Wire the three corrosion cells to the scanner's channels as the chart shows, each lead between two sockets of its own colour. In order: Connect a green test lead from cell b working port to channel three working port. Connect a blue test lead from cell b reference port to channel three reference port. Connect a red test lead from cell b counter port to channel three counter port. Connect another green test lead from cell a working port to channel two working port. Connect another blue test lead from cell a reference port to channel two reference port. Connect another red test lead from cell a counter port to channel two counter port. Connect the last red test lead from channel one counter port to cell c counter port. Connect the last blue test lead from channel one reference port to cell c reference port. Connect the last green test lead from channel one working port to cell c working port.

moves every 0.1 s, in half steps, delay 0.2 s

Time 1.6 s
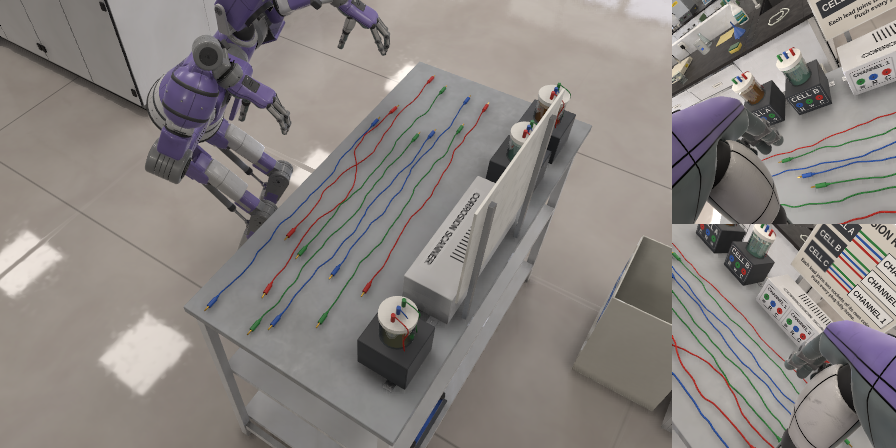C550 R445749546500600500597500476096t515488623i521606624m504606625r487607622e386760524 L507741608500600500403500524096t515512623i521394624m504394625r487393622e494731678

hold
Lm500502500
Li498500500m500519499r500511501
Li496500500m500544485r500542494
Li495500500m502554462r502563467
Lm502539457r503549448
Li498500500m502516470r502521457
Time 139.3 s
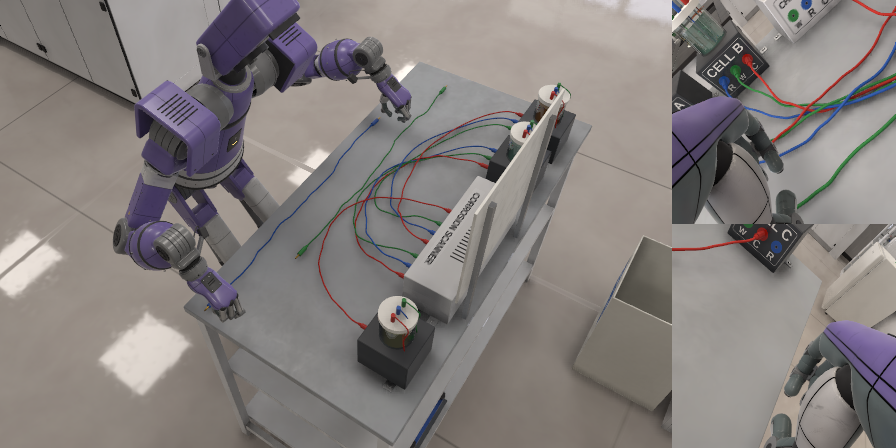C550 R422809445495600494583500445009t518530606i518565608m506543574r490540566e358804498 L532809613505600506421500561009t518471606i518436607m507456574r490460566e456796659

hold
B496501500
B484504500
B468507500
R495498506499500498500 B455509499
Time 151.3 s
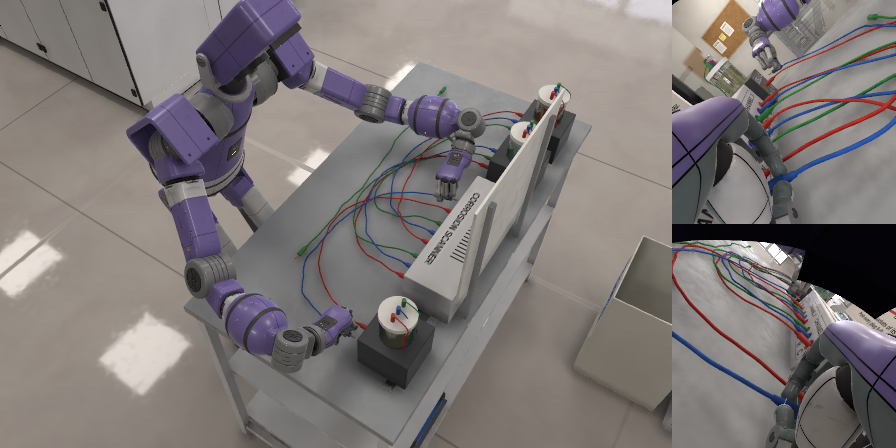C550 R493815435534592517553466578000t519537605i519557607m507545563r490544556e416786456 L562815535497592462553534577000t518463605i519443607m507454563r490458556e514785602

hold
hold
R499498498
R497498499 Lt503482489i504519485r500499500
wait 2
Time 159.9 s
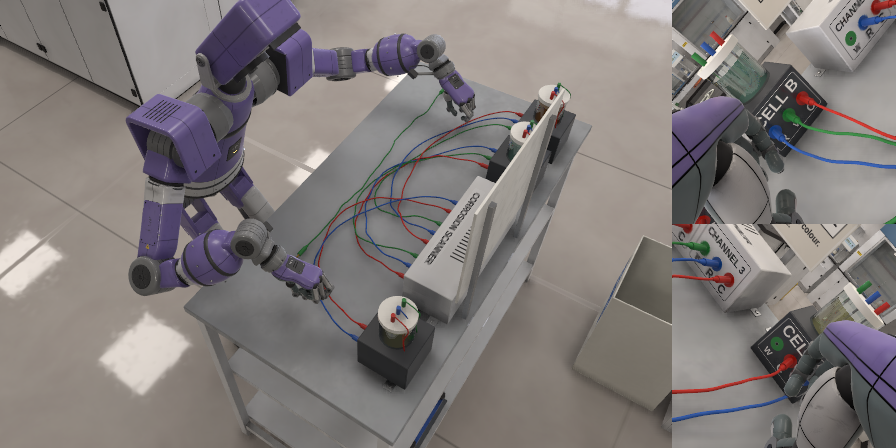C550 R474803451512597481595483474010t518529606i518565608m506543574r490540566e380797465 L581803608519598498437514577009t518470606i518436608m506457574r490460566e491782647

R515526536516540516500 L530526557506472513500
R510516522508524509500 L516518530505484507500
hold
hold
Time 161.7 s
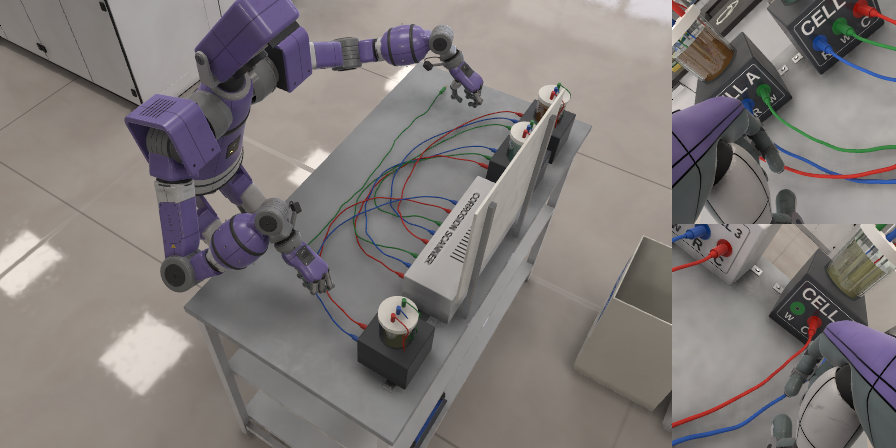C550 R473810465496600494581500441010t518529606i518565608m506543574r490540566e394803475 L586809630505600507417500556009t518470606i518436608m506457574r490460566e494776652

B454532500
B456531500
B462527500
B470521500
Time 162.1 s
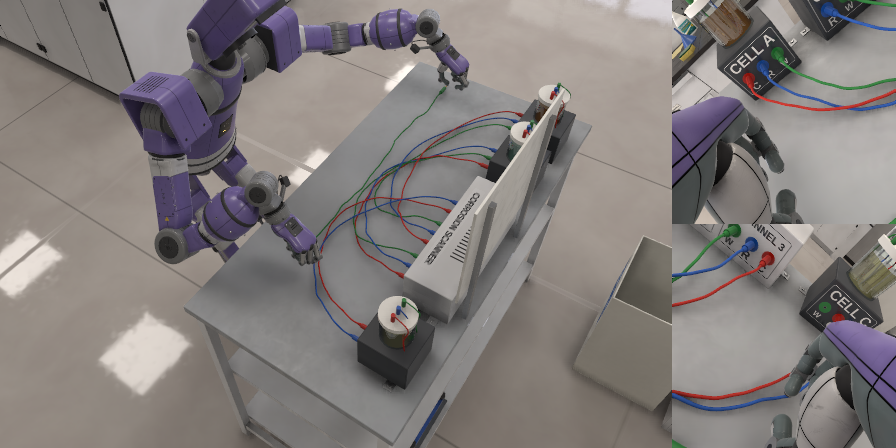C550 R465809487496600494581500441010t518529606i518565608m506543574r490540566e386803496 L578809652505600506417500556009t518470606i518436608m506457574r490460566e486776674

B481513500
B492505500
hold
hold
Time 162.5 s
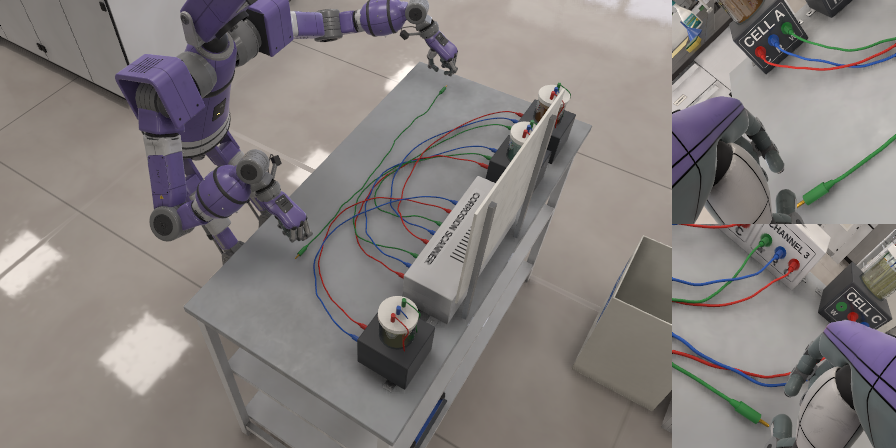C550 R460809503496600493581500441010t518529606i518565608m506543574r490540566e381803512 L572809668505600506417501556009t518470606i518436608m506457574r490460566e481777689

hold
hold
R498498501
hold
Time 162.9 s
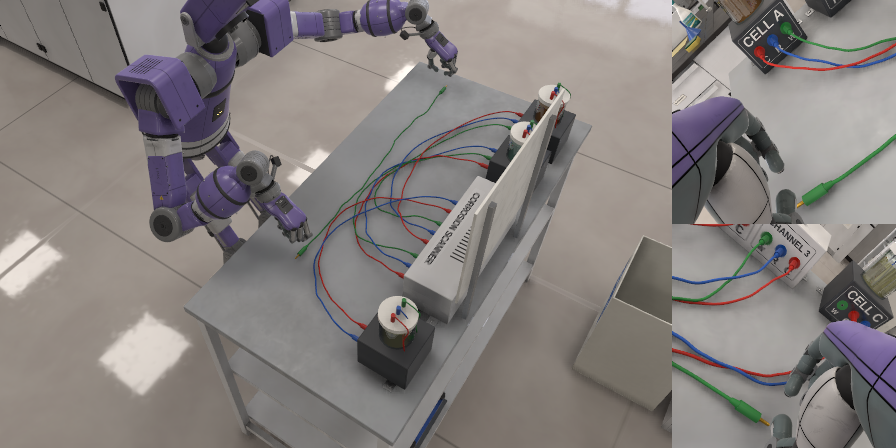C550 R460809502496600494581500441010t518529606i518565608m506543574r490540566e381803512 L573809667505600506417500556009t518470606i518436608m506457574r490460566e481777689

hold
hold
R507516503 L502518496
R516536501 L505536489
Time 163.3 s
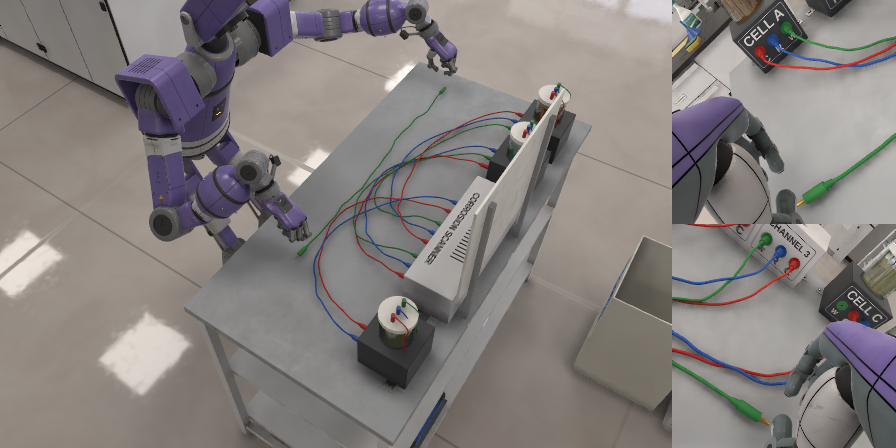C550 R460809502496600494581500441010t518529606i518565608m506543574r490540566e381803512 L573809667505600506417500556009t518470606i518436608m506457574r490460566e481776689

R521552502 L505552487
R521560502 L507558485
R517558503 L505558487
R513550501 L504550492
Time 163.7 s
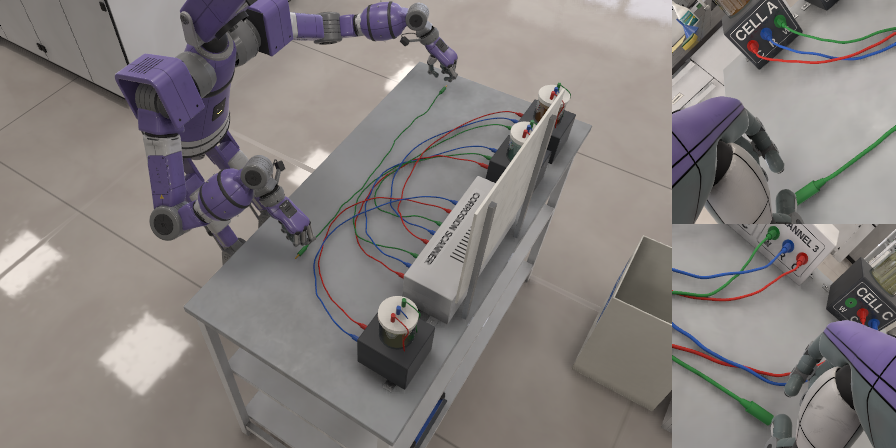C550 R462816502495600494581500441010t518529606i518565608m506543574r490540566e380805514 L573816666505600506417500556009t518470606i518436608m506457574r490460566e481779687

R507538500 L502538496
R503526501 L501526497
R500512500 L500512500
hold
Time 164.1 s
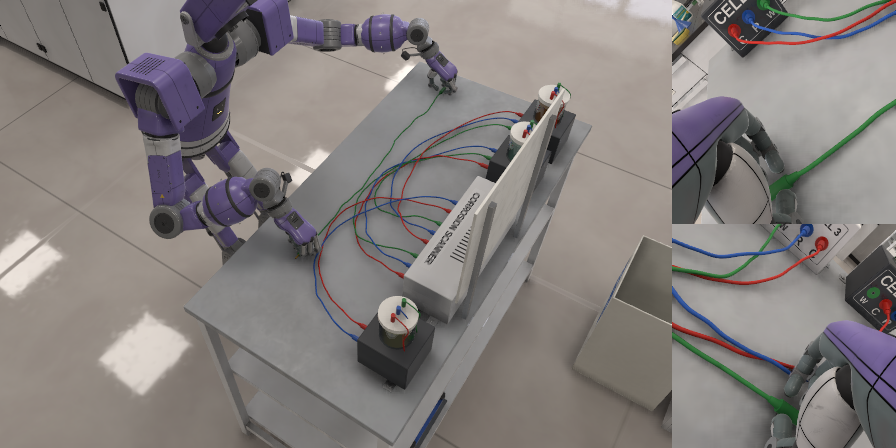C550 R465826502495600494581500441010t518529606i518565608m506543574r490540566e378807518 L574826664505600506417500556009t518470606i518436608m506457574r490460566e481783684

Li499499501
L497506499
Ri500501502
Rt500502501i500499502 Lt500498501i500502501
Rt500505500i500496501 Lt500495501i501504501
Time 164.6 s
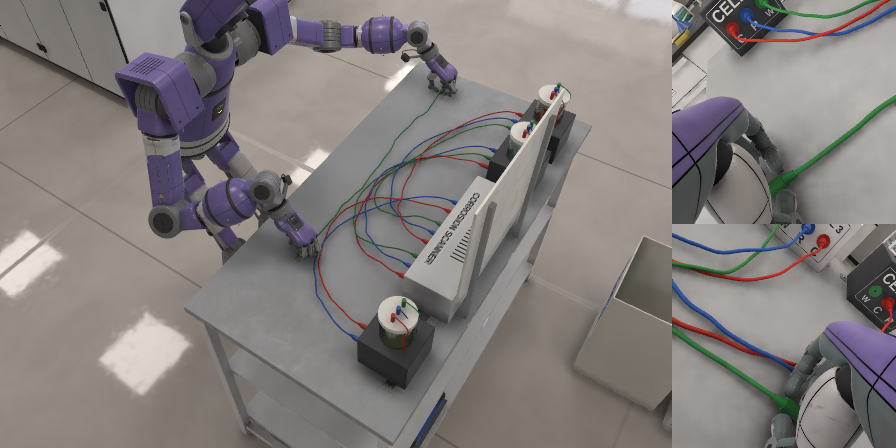C550 R465827502496600494581499441009t518530606i518564607m506543574r490540566e378807518 L574827663505600506417501556009t518470606i518436607m506457574r490460566e480783684

Ri500496501
R498506501t500503500i500496501 L498506501i500504501
Ri500496501 Li500504501
R498504501t500501500i500496500 L498504501t500499500i500505501
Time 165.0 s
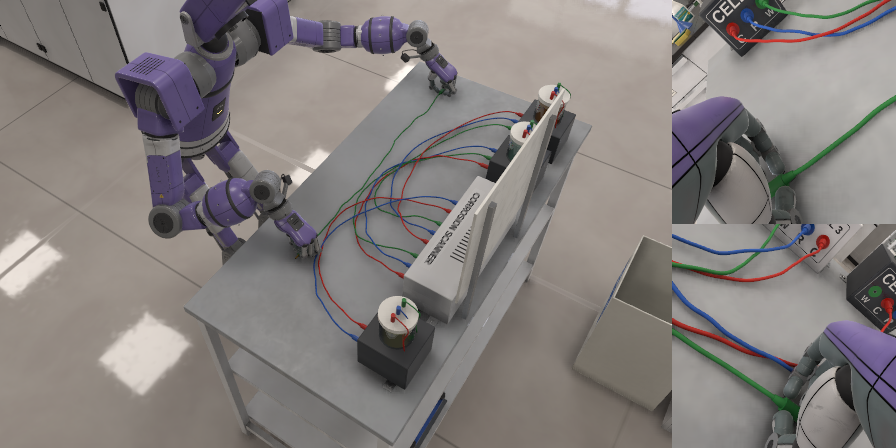C550 R465827502496600493581499441004t518533606i518561607m506543574r490540566e378807518 L574827663505600506417501556003t518466606i519439607m506457574r490460566e480783684

R498502501t500498500i500500501 L498502501t500499498i500503499
R499498503t501506496i501494497m500500498r500500499 L498500501t501490494i502510494m500500498r500499498
R499494503t502515491i503486492m500500497r500500497 L497496499t503482488i504516488m500500497r500500497
R502486503t502520487i504481487m500500497 L497482495t503480488i504517488m500500497r500500497
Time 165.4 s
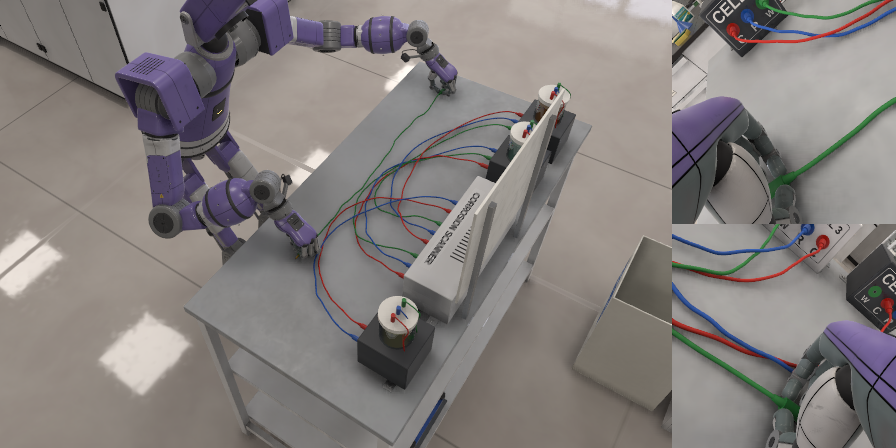C550 R465827502496600493581499441002t518534606i518559607m506543574r490540566e378807518 L574827663505600506417501556001t518466607i518442608m506457574r490460566e480783684

R503476505t502518489i504483488m500500497r500500497 L492470488t502480488i504519487m500500497r500500497
R504464502500494500500t502519489i504481487m500500497r500500497 L489460476500506500500m500500497r500500497
R504456499499486498500t503519490m500500497 L483452465497514499500t502481489m500500497r500500497
R504446488498478497500m500500497r500500497 L482444449493524497500m500500497r500499497
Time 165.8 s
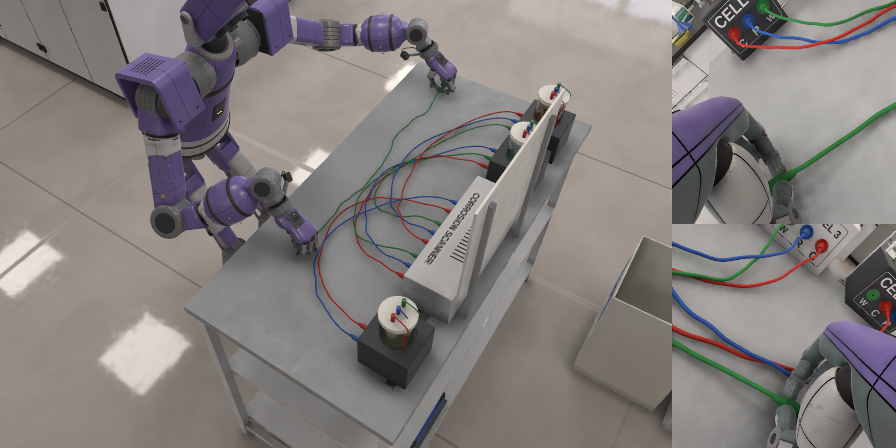C550 R466825503496600494581500441000t518537604i519557607m507543571r490540563e379807517 L573824662505600506417501556000t518463604i519443607m506456570r490460562e480783685

R501438477499470496500m500500497 L478438435492532496500
R500432461498462494500m500500497r500501497 L476434419491538497500i504520486m500500497r500499498
R497432449498458494500 L475436410491542497500
R493436440498458494500i504480486m500501498r500501498 L474440406489542495500m500499497r500499498
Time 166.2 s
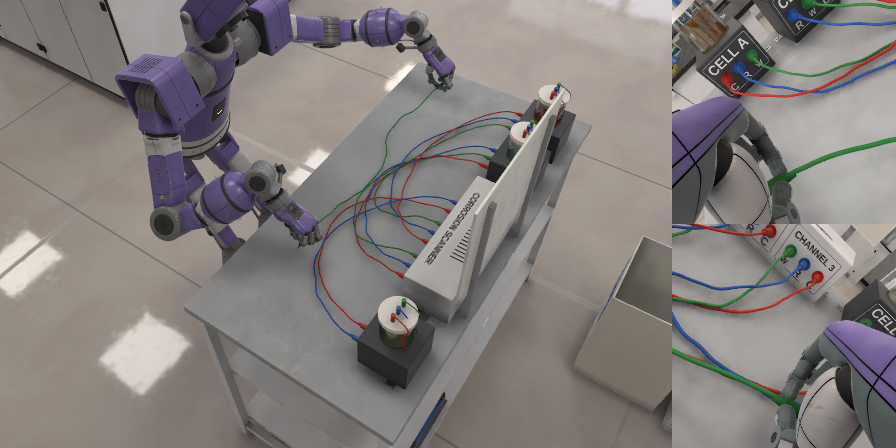C550 R467813501499600492589497454000t518537605i519557607m507543567r490540559e380803511 L570812652508600502427504569000t517463605i519443607m506456567r490459558e480781686

R490442436500458493500 L474446406489540495500
R491448438500460493500 L478450408489540495500
R492458445498468494500m500501499r500502499 L482460420491534497500
R493466454498472494500 L485468435492528498500
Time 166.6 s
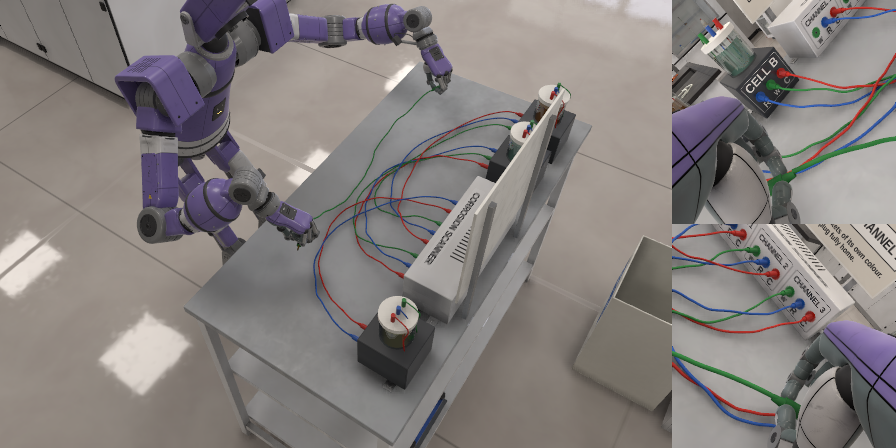C550 R466800489506599491598493484000t518537605i519557607m507544564r490542557e377793500 L564799632510599493452512587000t517463605i519443607m506456563r490458556e485778683

R494474460499478496500 L488474447494522499500
R496486476501488497500 L493486468497512499500
L498496489
hold
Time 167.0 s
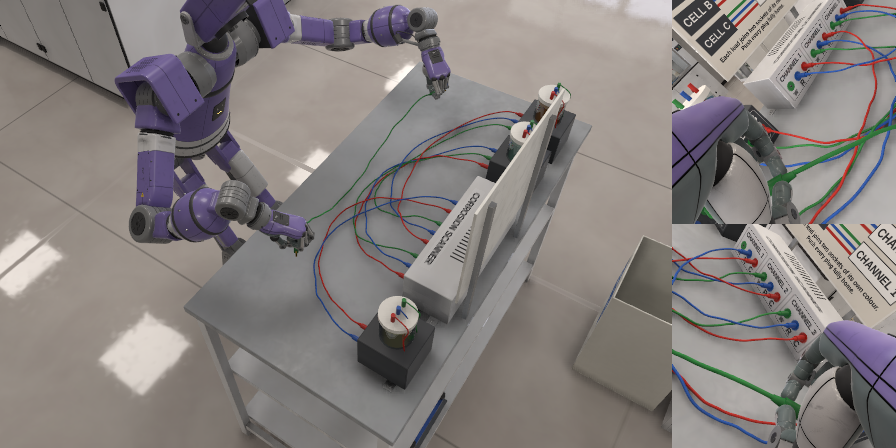C550 R464792479512599492599489506000t518537605i519557607m507545563r490543556e375787495 L561792617510598485472517594000t517463605i519443607m506455563r490458556e491777677

hold
hold
B505501500
B517502501
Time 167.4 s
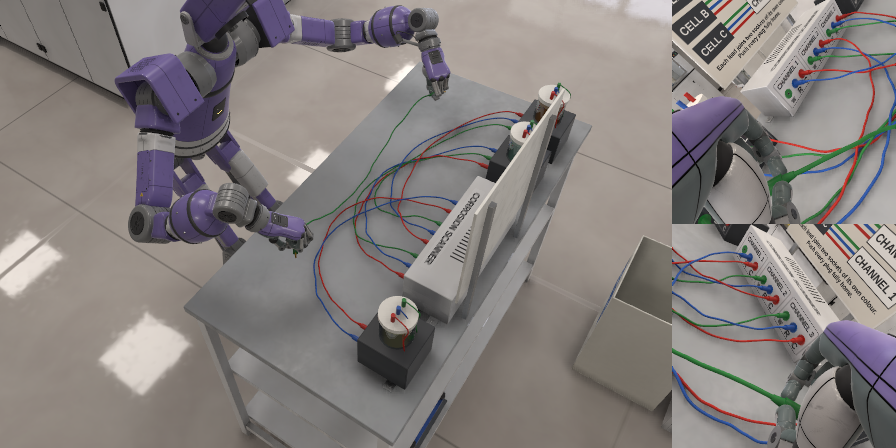C550 R464791478513599492599488507000t518537605i519557607m507545563r490543555e375786495 L560791616510598485473517595000t517463605i519443607m506455563r490458556e492777676

B533505501
B546507502
B552508502
B551507502
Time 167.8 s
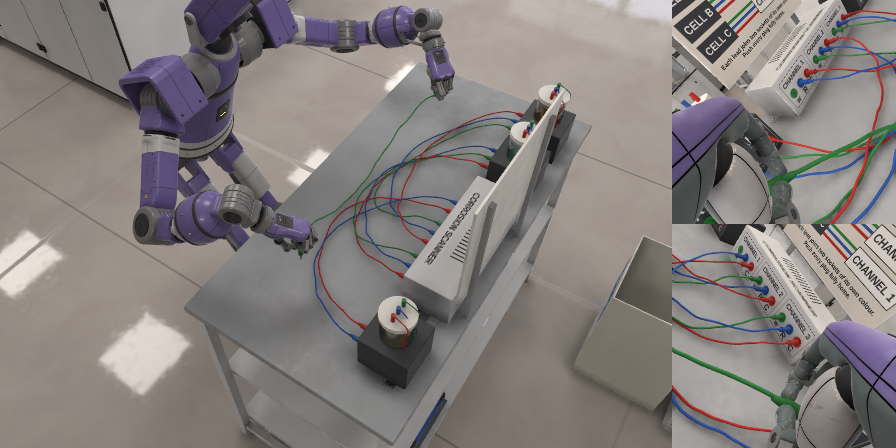C550 R469791475513599492599487507000t518537605i519557607m507545563r490543555e382786492 L565791613510598485473518595000t517463605i519443607m506455563r490458556e498777673

B542506502
R496498501500498500500 Lt504482490i505520485r500499500 B528504501
B512502500
R495496503 L495496503499500498500
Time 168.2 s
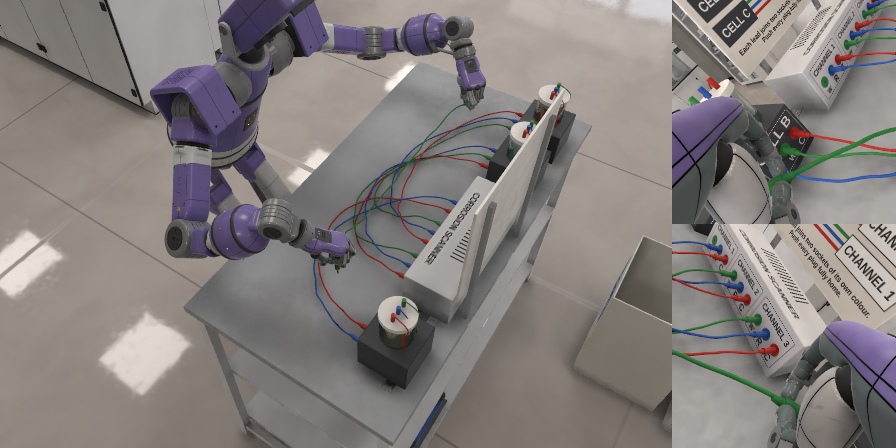C550 R491792466512599493599488508000t518537605i519557607m507545563r490543556e401786482 L586792604510598485472517594000t517463605i519443607m506455563r490458556e516777664

hold
hold
Rt503518490i504480485
hold
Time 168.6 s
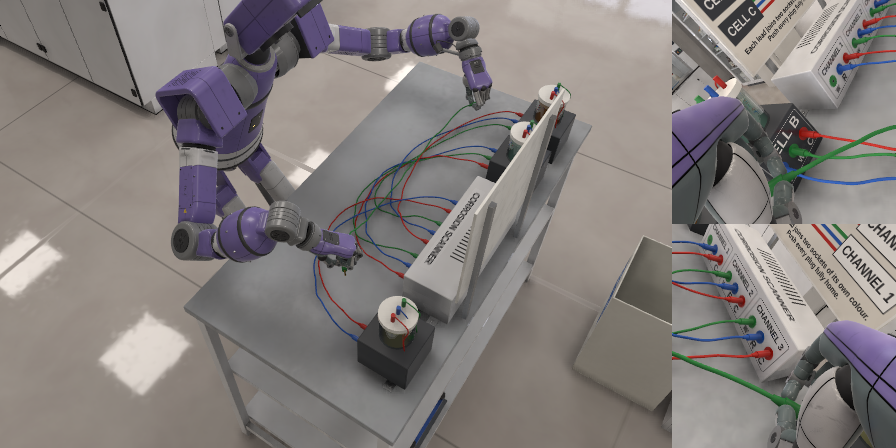C550 R493791465513599493599488509000t518537605i519557607m507545563r490543556e404786481 L588791604510598485472518594000t518463605i519444607m506455563r490457556e519777663

hold
hold
R502512492499488498500 L490506478497508499500
R505524482499474496500 L479512451496518498500
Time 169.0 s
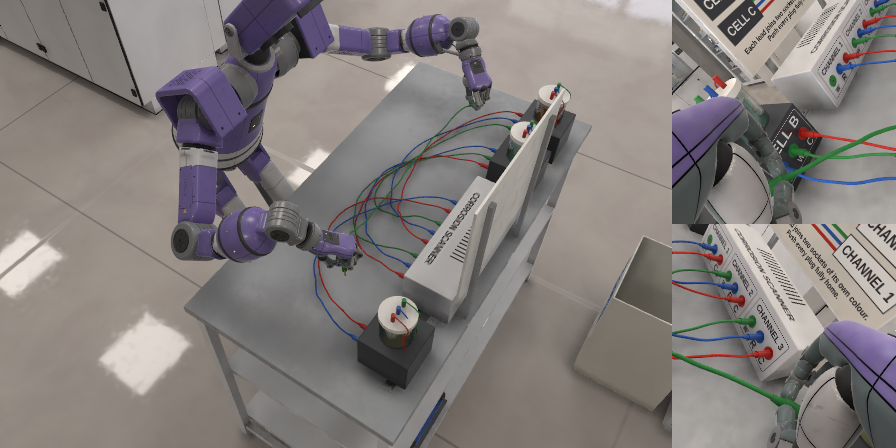C550 R493791465512599493599488509000t518537605i519557607m507545563r490543556e404786481 L588791603510598485472518594000t518463605i519444607m506455563r490457556e519777663

R505532479498466494500 L471516428495528496500
R505532479498464494500 L466518417492532496500
R507532478498464494500 L461526406491538497500
R509530477498464494500 L458530395489542495500
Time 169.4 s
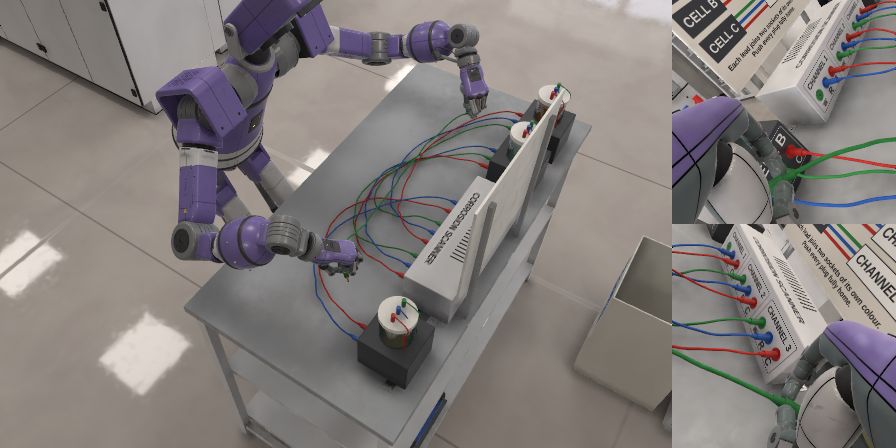C550 R494795462516599494596486524000t518537605i519557607m507545563r490543556e404786481 L584793594510598481484520597000t518463605i519444607m506455563r490457556e520780659

R507532478497464495500 L457532389489544495500
R507534478497464495500 L458536388489544495500
R510534479498464494500 L461540391489542495500
R513532479498464494500i504480484 L466542400489540495500
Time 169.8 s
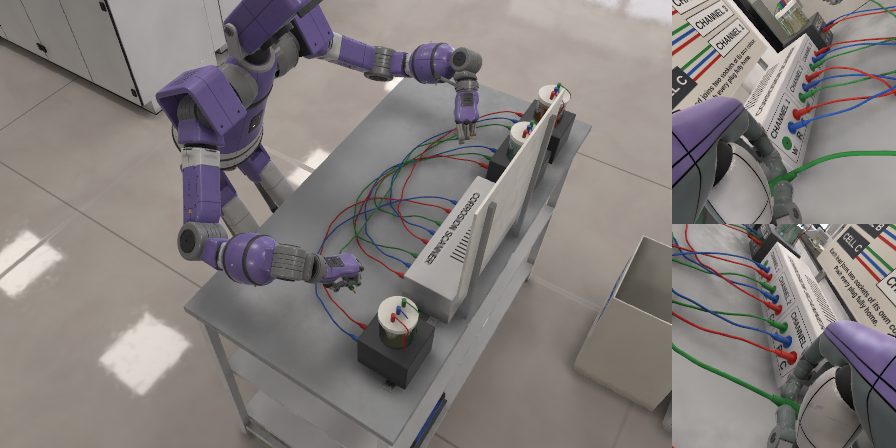C550 R496802457521598498585483549000t518537605i519557607m507545563r490543556e409785480 L575799572506596472513527595000t518463605i519444607m506455563r490457556e522785646

R511530481497466495500 L475542416491536494500
R510528483497468495500 L483542432492530496500
R512524485497470495500 L493540450495522496500
R511520488498476497500 L499534467496516498500
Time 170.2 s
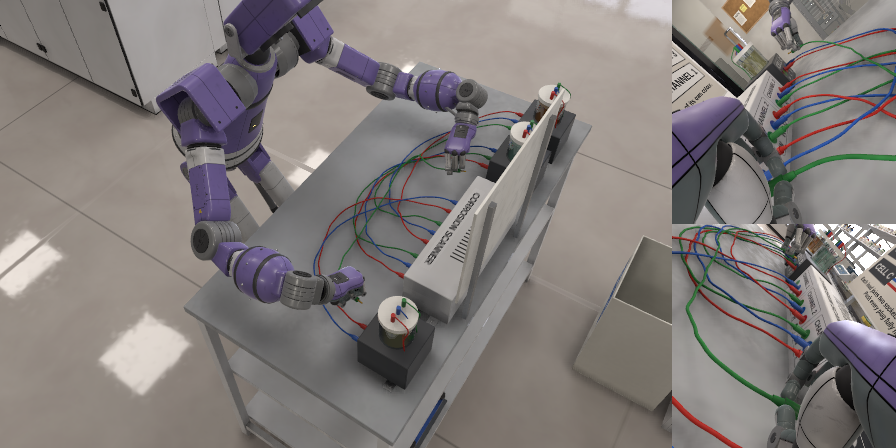C550 R498809453525597503569480570000t518537605i519557607m507545563r490543556e418782479 L568808551500593464542533585000t519463605i519444607m506455563r490457556e524788629

R507512496499488498500 L502518484t502482490i505520484
L499506496
R500498500498500501500
hold
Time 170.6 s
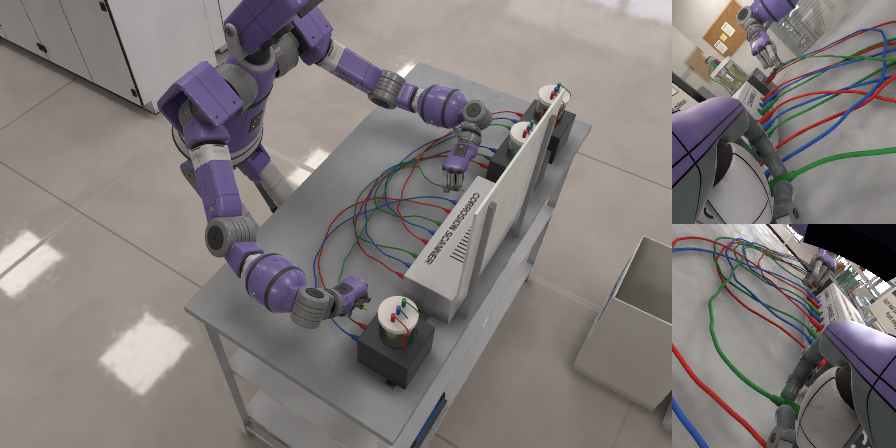C550 R500814451528596506556479580000t518537605i519557607m507545563r490543556e427778478 L567815543496592461553535578000t518463605i519444607m506455563r490457556e525787620

L500500500500500500500
R500502500498500501500 L500500500500502500500
R499504498487500506500 L502502499499504498500
R502506496477500513500 L503504498497506499500
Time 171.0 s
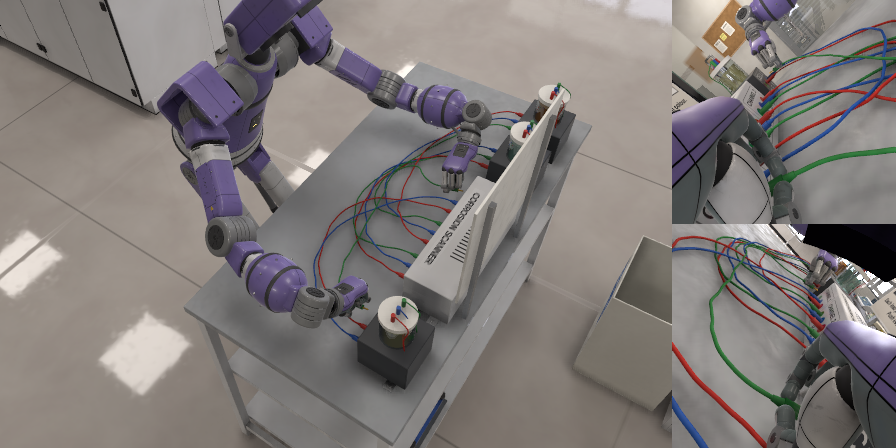C550 R500813451527596506556479581000t518537605i519557607m507545563r490543556e427778478 L567815543497592461553534578000t518463605i519444607m506455563r490457556e525787620

R505508497471502517500 L503504498497508499500
R505508497471502517500 L505504497498508501500
R502508496471502517500t503518491 L503506498498508501500
R504506495471502517500 L504506499497508499500
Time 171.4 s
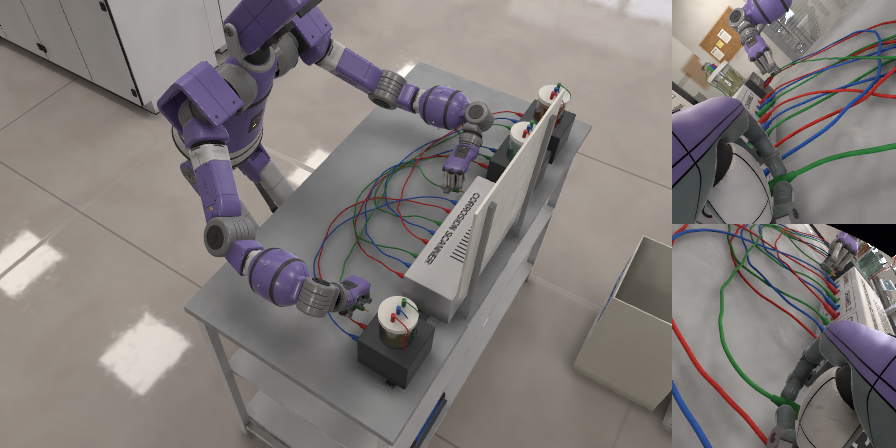C550 R500815450519598492557496582000t518537605i519557607m507545563r490543556e426778478 L567816542495592460556535575000t518463605i519444607m506455563r490457556e526785618

R507506496471500517500 L504506499497508499500
R508506497471500517500 L506506498497508499500
R507506496471502517500 L505506497
R508506494472502516500 L503504498
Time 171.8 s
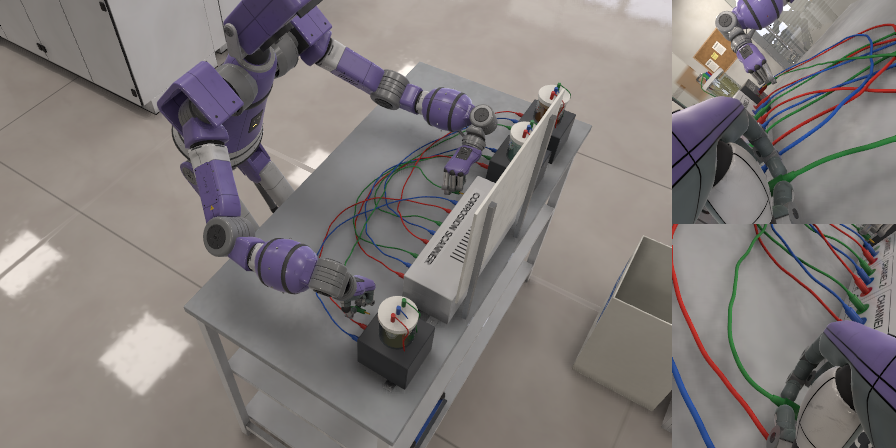C550 R501816448506595471557521580000t518537605i519557607m507545563r490543556e426778478 L568817542493591459560537571000t518463605i519444607m506455563r490457556e528783615

R510506493481500511500 L502502499500500500500
R513506491488500508500 L504502499
R513504491 L507502496
R514502493 L510502493
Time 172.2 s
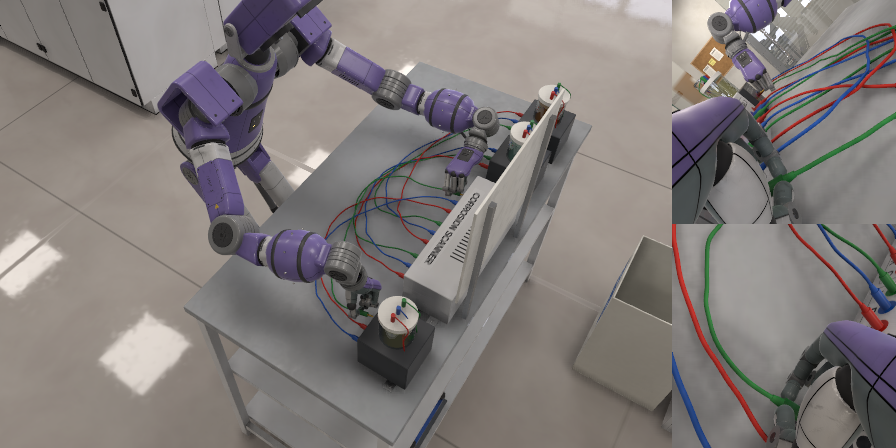C550 R502817446496588453554542573000t518537605i519557607m507545563r490543556e429777478 L569818542492591458562537569000t518463605i519444607m506455563r490457556e528781613

R512500492 L510500493t502482491i505520483
R508500494 L508500494
R507500496i505480483 L507500496
R507500496499500498500 L507500496
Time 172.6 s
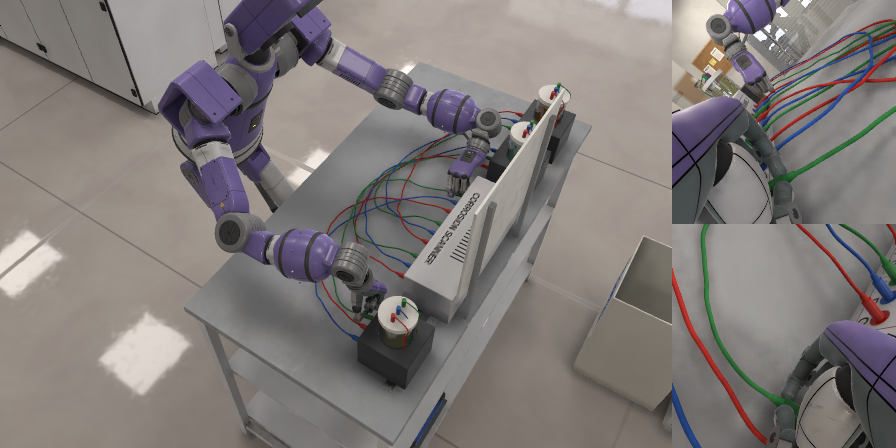C550 R505818444494587451553544572000t518537605i519557607m507545563r490543556e433776479 L570818541492590458562538569000t518463605i519444607m506455563r490457556e529779610

R507498496 L505498497499498498500
R505496497498498497500 L505496497498496497500
R505494497494496492500 L507494496493490493500
R506492498492494488500 L507494496491486490500
